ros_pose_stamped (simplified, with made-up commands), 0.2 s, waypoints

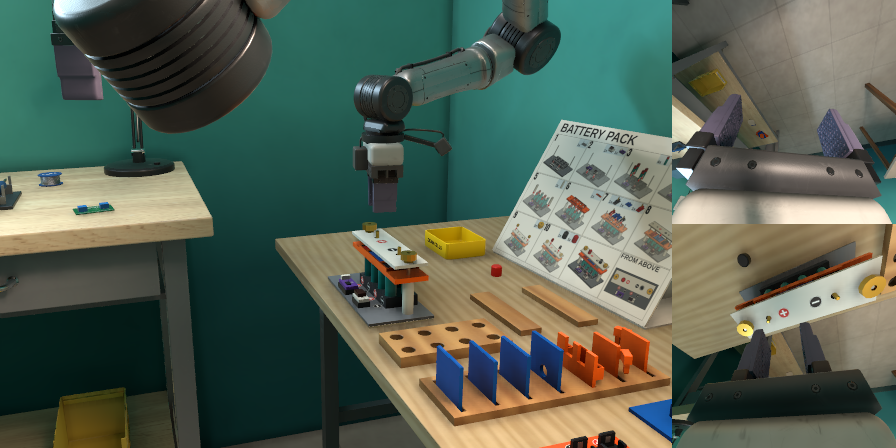R 242 -286 166, 1 -1 -100, -33 94 -1, 39. L 442 193 394, 0 0 -100, 0 100 0, 94. Base. Camera 56 836 439, 22 -94 -26, -97 -23 -1
right_pose: {position: {x: 0.2424, y: -0.2856, z: 0.1659}, orientation: {x: -0.166, y: 0.986, z: -0.003, w: 0.003}}
right_gripper: {position: 0.0385}
left_pose: {position: {x: 0.4417, y: 0.1928, z: 0.3941}, orientation: {x: 0.000, y: -1.000, z: 0.000, w: 0.000}}
left_gripper: {position: 0.0940}
base: {forward: 0.0000, left: 0.0000, turn_left: 0.000}

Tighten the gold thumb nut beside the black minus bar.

right_pose: {position: {x: 0.2265, y: -0.2570, z: 0.1676}, orientation: {x: -0.504, y: 0.864, z: 0.001, w: 0.003}}
left_pose: {position: {x: 0.4418, y: 0.1929, z: 0.3942}, orientation: {x: 0.000, y: -1.000, z: 0.000, w: 0.000}}
base: {forward: -0.0001, left: 0.0002, turn_left: 0.000}
